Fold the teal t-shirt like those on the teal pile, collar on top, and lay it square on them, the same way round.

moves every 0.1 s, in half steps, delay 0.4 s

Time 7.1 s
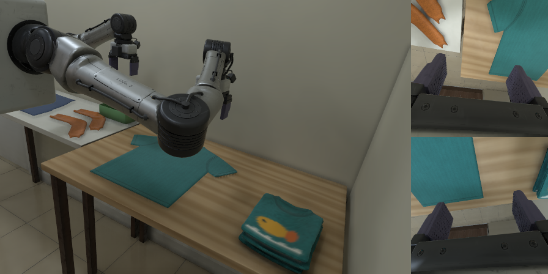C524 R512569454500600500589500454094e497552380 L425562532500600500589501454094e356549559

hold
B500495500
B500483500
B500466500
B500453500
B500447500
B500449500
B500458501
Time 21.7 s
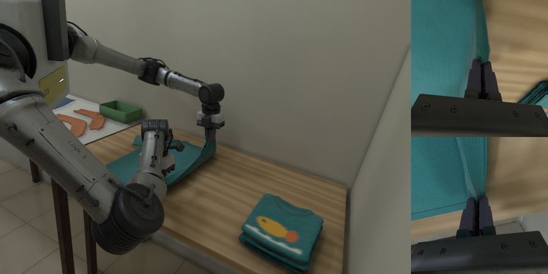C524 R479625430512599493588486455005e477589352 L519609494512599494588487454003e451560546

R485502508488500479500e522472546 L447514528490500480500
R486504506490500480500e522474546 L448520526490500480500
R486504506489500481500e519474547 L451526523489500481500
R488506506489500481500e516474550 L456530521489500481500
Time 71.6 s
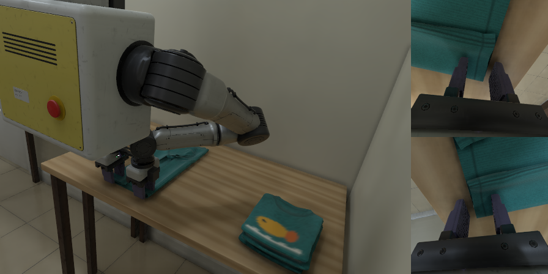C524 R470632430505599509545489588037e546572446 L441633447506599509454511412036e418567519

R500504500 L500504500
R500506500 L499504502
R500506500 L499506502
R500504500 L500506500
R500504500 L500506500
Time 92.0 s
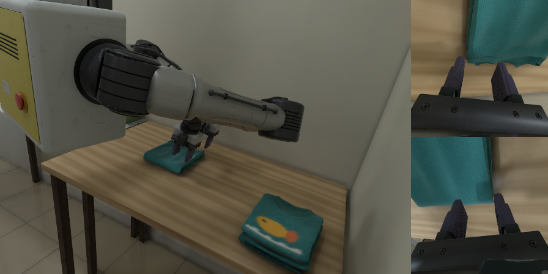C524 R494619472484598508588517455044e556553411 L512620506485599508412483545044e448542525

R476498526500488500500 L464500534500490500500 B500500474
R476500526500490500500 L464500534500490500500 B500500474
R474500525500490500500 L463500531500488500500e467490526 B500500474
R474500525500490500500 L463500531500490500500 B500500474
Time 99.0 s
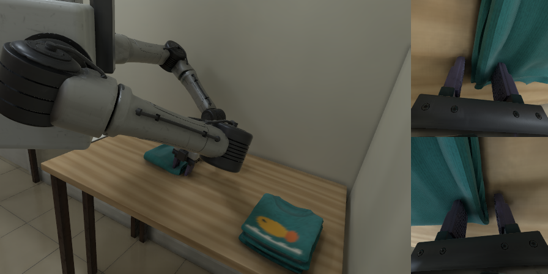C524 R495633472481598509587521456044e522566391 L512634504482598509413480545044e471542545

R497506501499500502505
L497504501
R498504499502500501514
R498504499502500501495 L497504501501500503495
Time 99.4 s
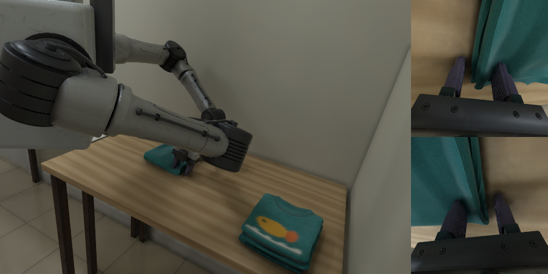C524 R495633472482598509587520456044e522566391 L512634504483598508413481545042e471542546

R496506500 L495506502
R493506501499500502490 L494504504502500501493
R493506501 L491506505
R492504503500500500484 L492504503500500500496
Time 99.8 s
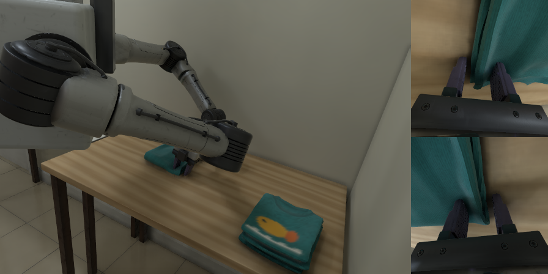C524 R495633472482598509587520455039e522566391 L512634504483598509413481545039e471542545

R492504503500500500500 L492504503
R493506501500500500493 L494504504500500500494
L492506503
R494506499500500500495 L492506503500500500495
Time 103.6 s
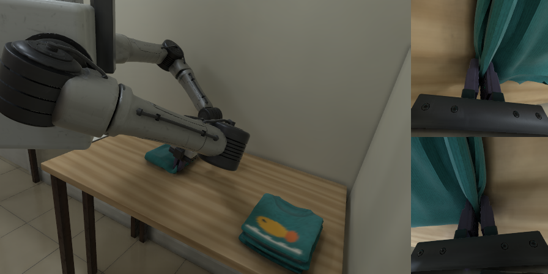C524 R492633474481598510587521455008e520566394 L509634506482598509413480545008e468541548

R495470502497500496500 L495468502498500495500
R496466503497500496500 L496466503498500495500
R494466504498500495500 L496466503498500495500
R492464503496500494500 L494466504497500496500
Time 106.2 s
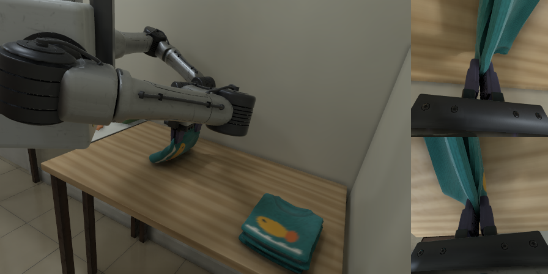C524 R488605476496600502589505454007e522548401 L505606508497600501412496546007e449531557

R505458494494500490500 L505460494494500490500
R511458486494502488500 L511458486494500490500
R521458475493502488500 L524458474493500488500
R532460462493502488500 L534460463493500488500
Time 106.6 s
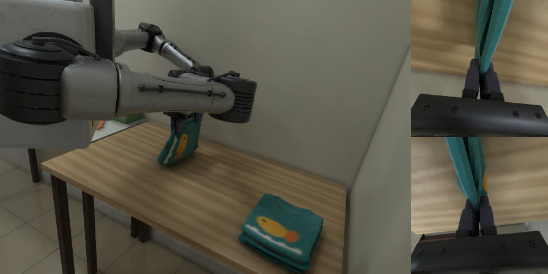C524 R488596476501600499589499454007e522541403 L505596508503600499411503546007e444527558

R539462452493502488500 L541462451494502486500
R546466447492502485500 L547466445494502486500
R547474445491502487500 L549474444493502488500
R547480445493502488500 L549480444494502488500e557484479
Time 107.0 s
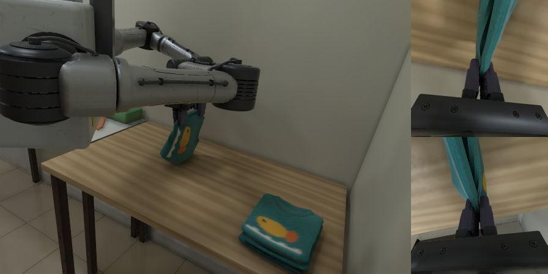C524 R491587472509599495588489454007e523534403 L508588504510599494412512546007e442525559

R551484440494502490500 L551486440494502488500
R554488435494502490500e522472440 L555488438494502490500
R555492431495502491500 L559490433494502490500e568490464
R558490430495502491500 L563490428495502491500
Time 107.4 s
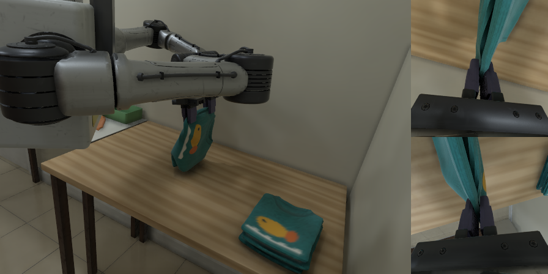C524 R500580461519598490586479454007e527527395 L518581493519598489414522546007e451523556

R563490428495502493500 L565490425495502491500
R567494426493502492500 L566494423495502491500
R566494423495502493500 L567492421495502491500
R566494423495502493500 L569492422495502491500e572496439
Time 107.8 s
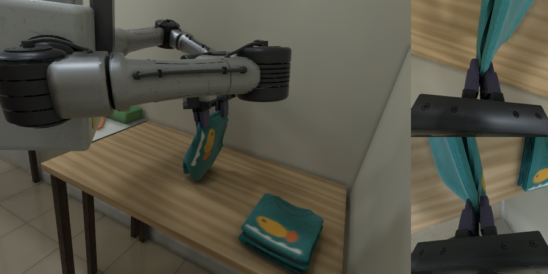C524 R511578447525596486584471453007e532521382 L529579479526596485417530547007e464520549

R567494421495502491500 L569494422495502493500
R566494423497502492500 L568494424496502494500
R564496427496502494500 L564498427496502494500
R562496432496502494500 L563496428497502492500e549502435
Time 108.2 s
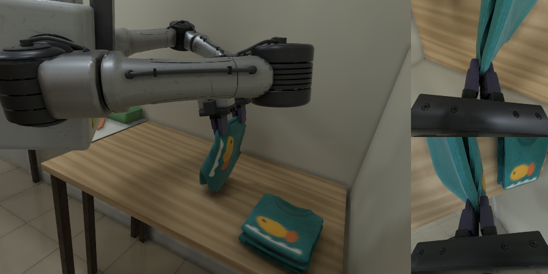C524 R524576431530594482581465453007e535519366 L543577462531594482419535547007e480519538

R557498437496502494500e494494435 L560498436497500492500
R554500439496502494500 L556498440496500494500
R552500443496502494500 L554498444496502494500
R550506447495502496500 L552502447496502494500
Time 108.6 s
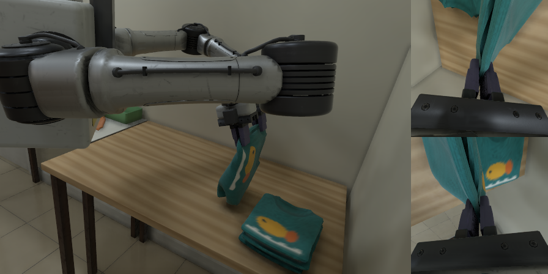C524 R538575415534592479579460453007e536517348 L557576446534592479421540547007e494520524

R548502447495502496500 L549500448496502494500
R546502451496500494500 L547500449496500494500
R545500453498500495500 L546500451498500495500
R542502454497502496500e489496463 L542502454498500495500
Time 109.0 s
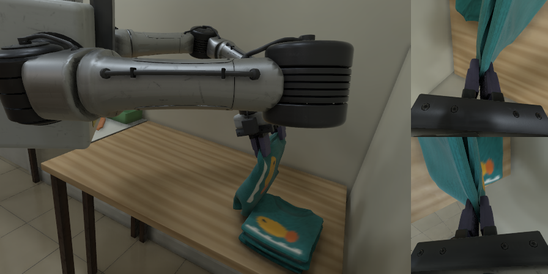C524 R549576403537590477577456454007e534516336 L569576434538590476423544547007e502521511

R541502457497502496500 L541500457498502495500
R537500460498500495500 L540502459498502495500e516506448
R536500462498500495500 L538502463497500496500
R535502464497502496500 L535504464497500496500
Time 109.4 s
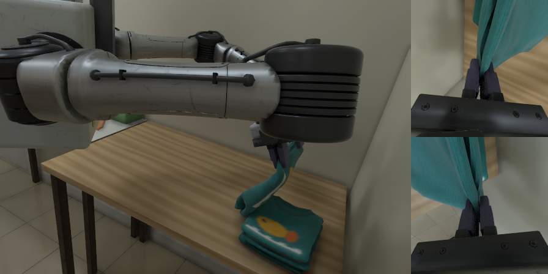C524 R559576392540588475575453454007e532517326 L578576423540588475425548546007e508524499

R534504467497502496500 L532504466497500496500
R531504468 L531502468498500495500
R528504469499500497500 L529502472
R525504472499500497500 L526502473
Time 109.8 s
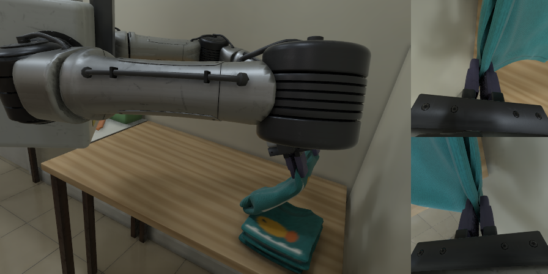C524 R566576384542587473574450454007e530516320 L586577414542586473427550546007e511526488

R523502476 L525502476499500497500
R521502479499500497500 L521502479
R513502486498500499500 L515502487499500497500
hold
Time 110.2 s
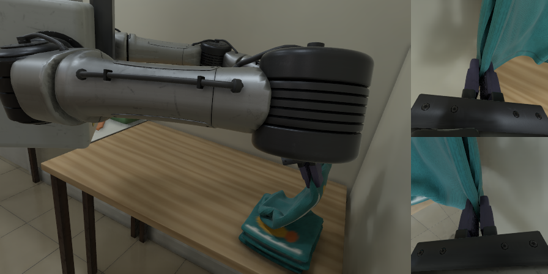C524 R573577377543586472573448454007e529517316 L593577408544585472428552545007e513529478

hold
hold
hold
hold
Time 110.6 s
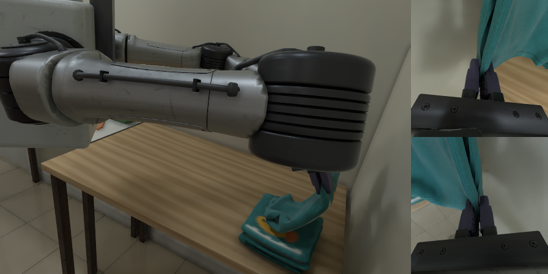C524 R576578373544585471572447455007e528518314 L596578404545585471428553545007e514531471

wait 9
R499488502502498501500 L496490503501500503500
R498474504505496504500 L494480504502498505500
R496466505505496507500 L493472505503496508500
R496466505504496506500 L490470506505494509500
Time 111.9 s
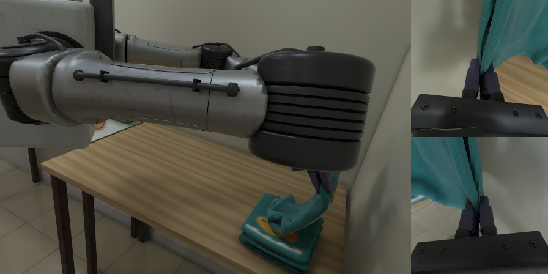C524 R576578374544585471572447455007e528518314 L596578404545584471429553545007e514531471

R493468505504494506500 L487468509505494507500
R492470507505492509500 L483470512505492507500
R489470508505492509500e492482494 L482472514505492509500
R489472508505492509500 L480472515505490509500e498468508
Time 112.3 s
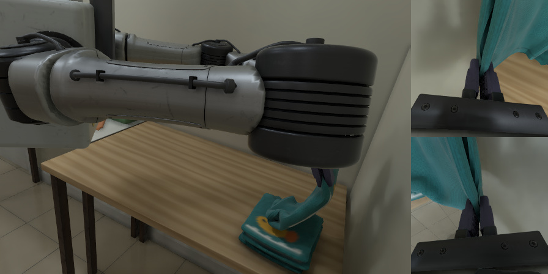C524 R575573374542587475575451455007e527517312 L595574405542587473425549545007e514529471

R487478509505490509500 L475478515505490509500
R486482511505488509500 L472482517505488509500
R483492512504486511500 L465494521506486512500
R477496516504482511500 L459494525504484511500
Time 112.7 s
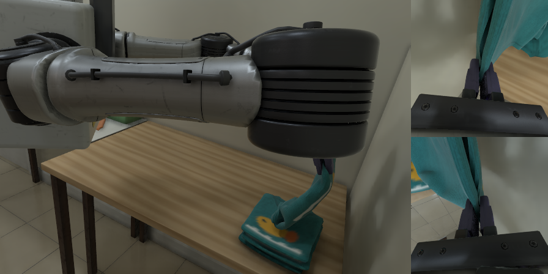C524 R574566376538590480580457458007e526513311 L591568408538590479420543542007e513524472

R473498518504480511500 L451496527504480511500
R469498523504478511500 L445496531504478511500
R466498528503474512500 L435498533503474512500e486472547
R463498531501472512500 L429498537503472512500
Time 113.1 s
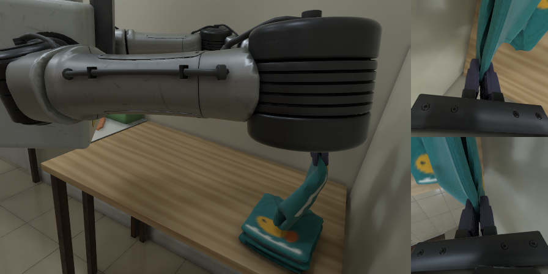C524 R570563378533593486586464464007e525512310 L585565412533593486414536536007e512518476

R460498532502470510500 L423498540501470512500
R457498533502468510500 L418500540501468512500
R457500535501466512500 L415498539501466512500
R456500536499466511500 L416498535501466512500e476476546
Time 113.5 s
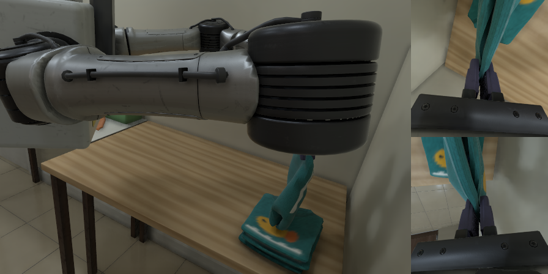C524 R564563383527596494594472479007e525512310 L573564418528596493407529521007e510514485

R460500536499468511500e507496519 L419498534499466511500
R463498535500468509500 L421500531499468511500
R466498533498468508500 L427498527497468510500
R469502532498470508500 L433500523497470510500
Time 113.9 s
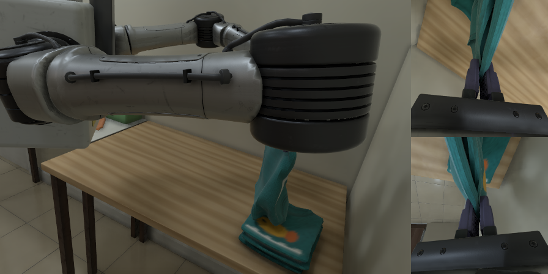C524 R555563390521598500598479502007e526512312 L556564427522598500402522499007e506509497

R473500529498470508500 L438500519497470510500
R474500527497470507500 L439502515498470508500e485486522
R474500525497472505500 L443502512498472508500
R476500526497474505500 L446502511497472507500
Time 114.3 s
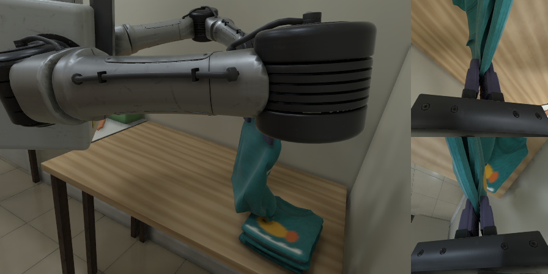C524 R548562398514599503596485524007e527512316 L540563433515599503404516476007e502506505

R476502526497474505500 L448502511497472507500
R477502524497474505500 L449502509497474505500
R479502521497474505500 L453502506497476505500
R481500520496474505500 L454502502497476505500
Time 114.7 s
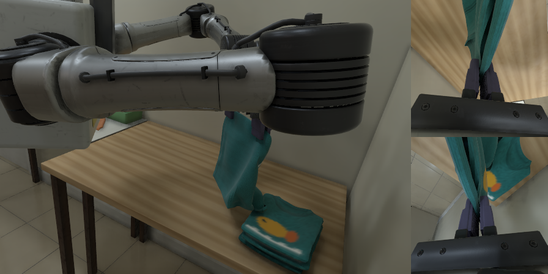C524 R543562403509600504589490544007e529511321 L527564436509599504410510457007e498503511

R483500521496476503500 L457500501497476505500
R483502521498478504500 L462500501496478503500e490490506
R482502518498478504500 L464502500496478503500
R483502516496480503500e503494521 L467502500498480504500
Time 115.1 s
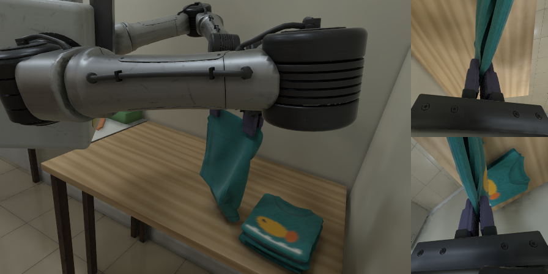C524 R538563408504600503580495560007e531512326 L517564438505600503420506441007e496503515

R486502515497482501500 L470502499498482504500
R489502514499482502500 L472502498496482503500
R488502512499482502500 L475502497497482501500
R490502511497486501500 L479502497499486502500
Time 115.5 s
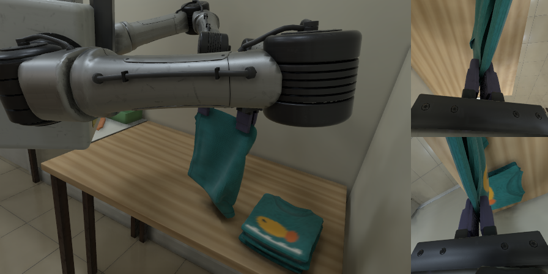C524 R535563413502600502569498572007e533513330 L509565438502600501430503428007e494501517

R495500506497492501500 L487500498499492502500
R498500504
R500500500
hold
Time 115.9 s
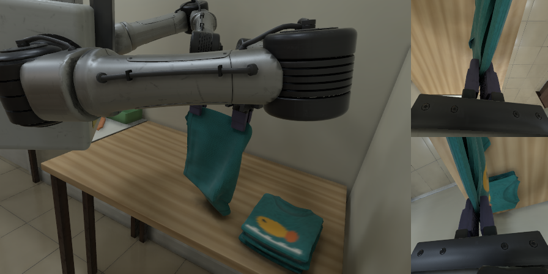C524 R532564416501600500560499580007e533512334 L503565438501600500440501420007e493501517

hold
hold
hold
hold
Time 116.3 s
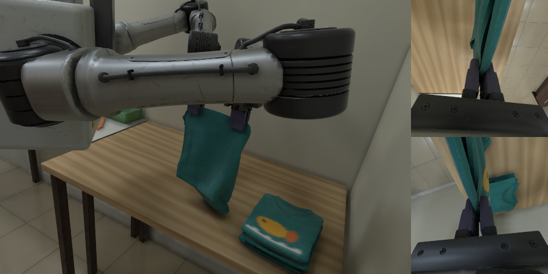C524 R532564416500600500558500582007e534512336 L502565438500600500442500419007e493501518

hold
hold
hold
hold
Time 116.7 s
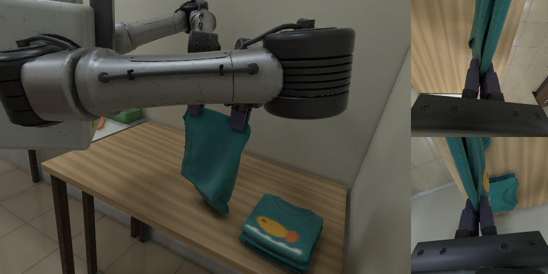C524 R532564416500600500558500581007e534512336 L502565438500600500442500419007e493501518

hold
hold
hold
hold
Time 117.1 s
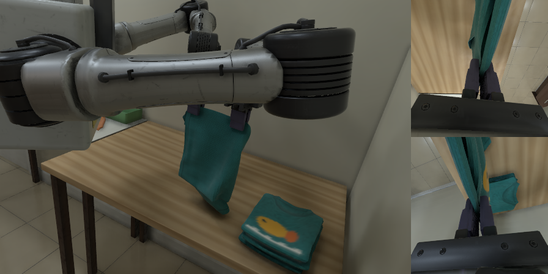C524 R532564416500600500558500581007e534512336 L502565438500600500442500419007e493501518

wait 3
R502496486500494500500 L500494482502494501500
R505492471500490500500 L501490465502490501500
R507490457500490500500 L502486450500488500500
R507488452500490500500 L500486445500488500500e522478446
R508486451500488500500 L499484437500488500500
R508484446500486500500 L500482431500488500500
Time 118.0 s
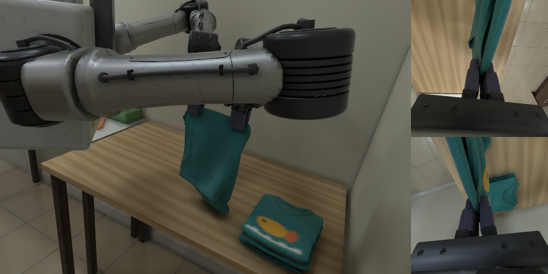C524 R532563416500600500557500582007e533512335 L502565437500600500443500418007e494500516

R508482442500486500500e479492443 L501482425500488500500
R507480439500486500500 L501482425500486500500
R508482437500486500500 L502482423498486499500
R507482439500486500500 L502482423498486499500
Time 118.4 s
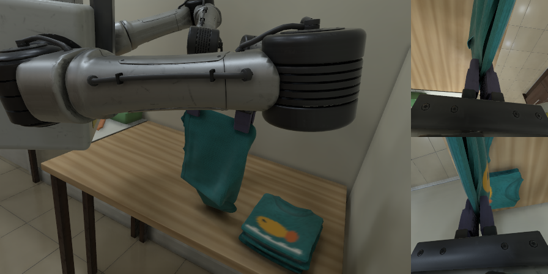C524 R533561406500600500550500586007e531512325 L502562426500600501450501414007e498496505

R506482441498486499500 L501482425500486500500
R507482444498488499500 L500482427500486500500e504482427
R508484446500488500500 L501484434500488500500
R507486452500488500500 L502486441498490499500
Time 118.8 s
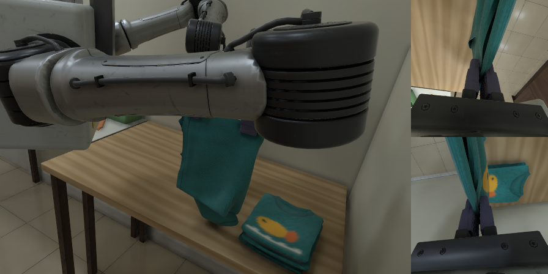C524 R535557394500600500541500591007e526512313 L502558410500600501458501409007e503493489

R507488459500490500500 L503488448498490499500
R505488467500492500500 L503490457500492500500
R503494479 L501494474500494500500
hold
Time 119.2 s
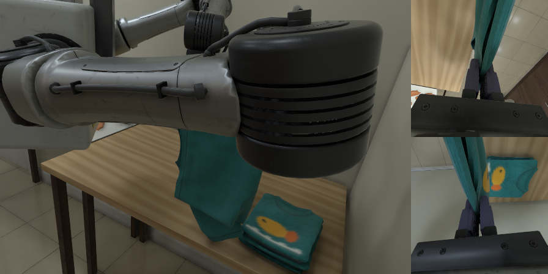C524 R536553382501600500533500594007e520512302 L502554394500600501467501406007e504490474

hold
hold
hold
hold
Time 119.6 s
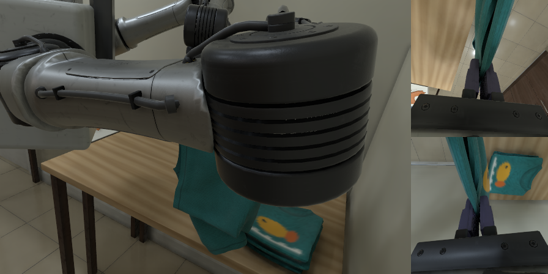C524 R537551375501600500527499596007e516513296 L503552385500600501472501404007e504489466

B500500504
B500500512
B500500521
B500500531
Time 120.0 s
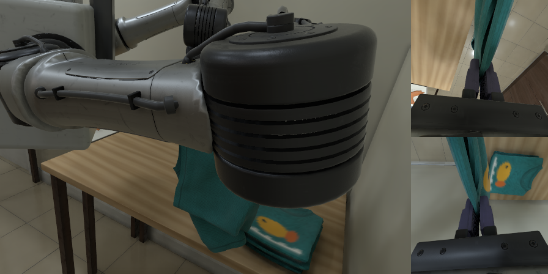C524 R537551375501600500527500596007e516513296 L502552385500600501473501404007e504489466

B500500540
B500500548
B500500555
B500500562
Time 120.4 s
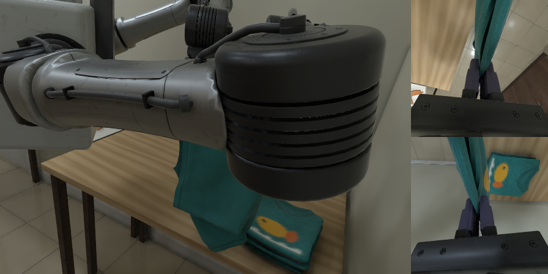C524 R538551378501600500524500597007e520513299 L503552388500600501476501403007e502489468

B500500568
B500500574
B500500578
B500500582
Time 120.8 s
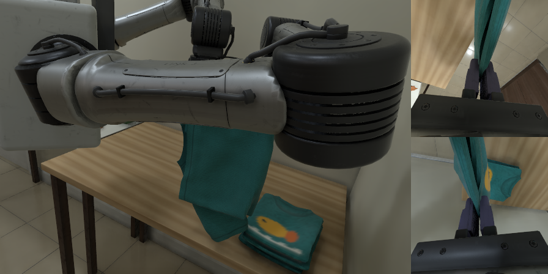C524 R541551394500600500511500599007e533513313 L505552399500600501489501401007e493489478

B500500584
B500500585
B500500584
B500500583
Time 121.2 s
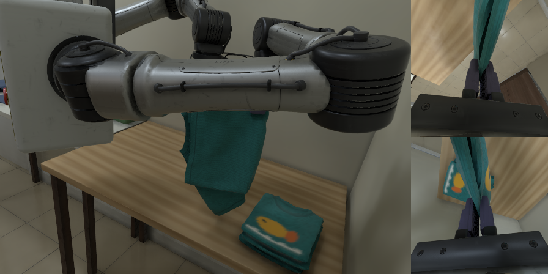C524 R542551420500600500490500600007e551513339 L505552417500600501510501400007e477489492

B500500581
B500500579
B500500574
B500500569
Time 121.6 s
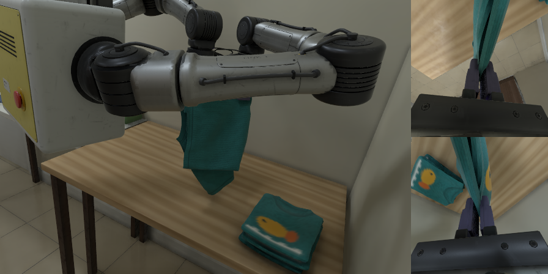C524 R535551449500600500466500594007e564513373 L500552437500600501534501406007e455489503

B500500563
B500500556
B500500549
B500500541
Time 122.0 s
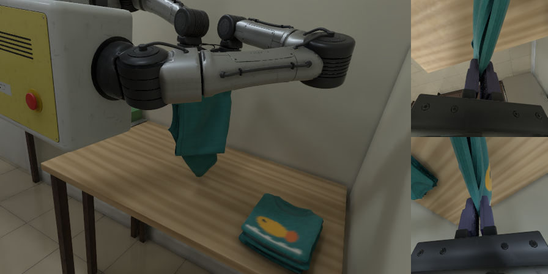C524 R523551473500600500445500584007e568513406 L492552454500600500555501416007e432489508

B500500532
B500500522
B500500513
hold
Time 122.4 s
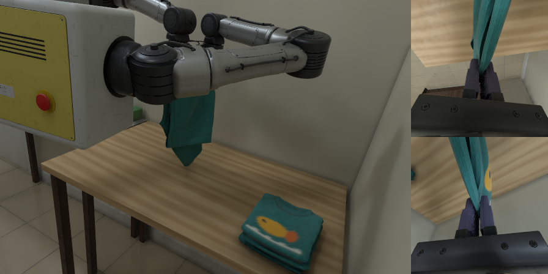C524 R510551489500600500432500574007e566513430 L483552465500600500568501426007e415489508

hold
hold
hold
hold
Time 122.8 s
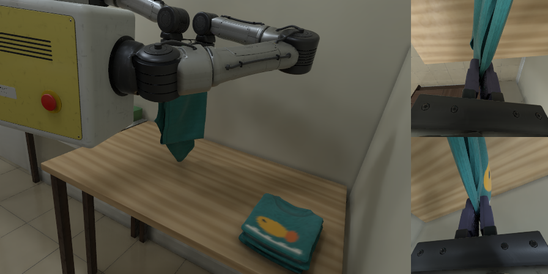C524 R504551496500600501427500568007e564513441 L479552470500600500573501432007e408489507

hold
hold
hold
hold
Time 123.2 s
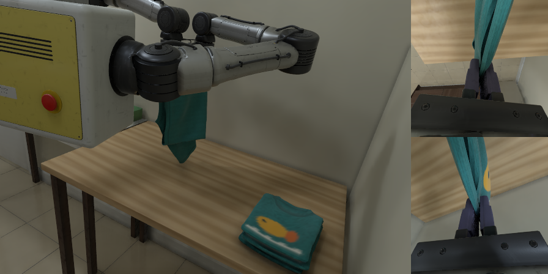C524 R504551496500600501427500568007e564513441 L479552470500600500573501432007e408489507

hold
hold
hold
hold
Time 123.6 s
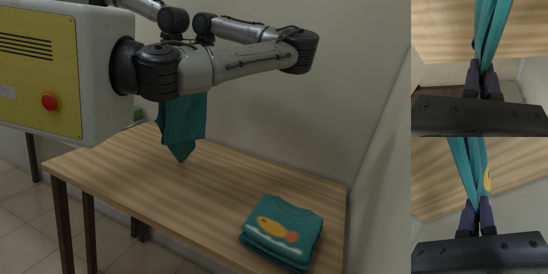C524 R504551496500600501427500568007e564513441 L479552470499600500573501432007e408489507

hold
hold
hold
R524498487 L524498487
